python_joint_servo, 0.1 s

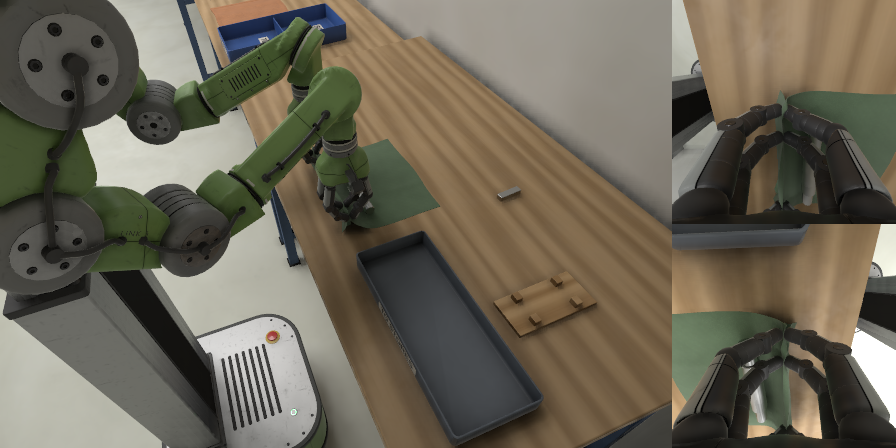R joints -28 -34 70 70 130 134 -22, 377 -40 902, 0 0 -100, -100 -1 0, 0, tips 19 -8 146, 18 8 146, -18 7 146, -18 -9 146. L joints -9 -31 50 94 119 148 -51, 376 151 903, 0 1 -100, 100 1 0, 0, tips 17 5 146, 18 -9 147, -18 -7 146, -18 6 147. Torso joints 775. Base. Camera 203 -609 1498, 18 66 -73, 94 -34 -8
right.servo_j([-0.489, -0.598, 1.214, 1.229, 2.277, 2.335, -0.385])
right.gripper.move(0.000)
right.move_thumb(0.019, -0.008, 0.146)
right.move_index(0.018, 0.008, 0.146)
right.move_middle(-0.018, 0.007, 0.146)
right.move_ring(-0.018, -0.009, 0.146)
left.servo_j([-0.164, -0.535, 0.869, 1.635, 2.082, 2.585, -0.885])
left.gripper.move(0.000)
left.move_thumb(0.017, 0.005, 0.146)
left.move_index(0.018, -0.009, 0.147)
left.move_middle(-0.018, -0.007, 0.146)
left.move_ring(-0.018, 0.006, 0.147)
torso.move(0.775)
base.move(0.000, 0.000, 0.000)

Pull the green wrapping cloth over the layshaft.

right.servo_j([-0.483, -0.594, 1.230, 1.218, 2.266, 2.352, -0.402])
right.move_thumb(0.019, -0.006, 0.145)
right.move_index(0.018, 0.004, 0.144)
right.move_middle(-0.018, 0.004, 0.144)
right.move_ring(-0.018, -0.006, 0.145)
left.servo_j([-0.163, -0.533, 0.889, 1.620, 2.069, 2.601, -0.900])
left.move_thumb(0.018, -0.028, 0.123)
left.move_index(0.018, 0.036, 0.112)
left.move_middle(-0.018, 0.037, 0.111)
left.move_ring(-0.018, -0.039, 0.110)
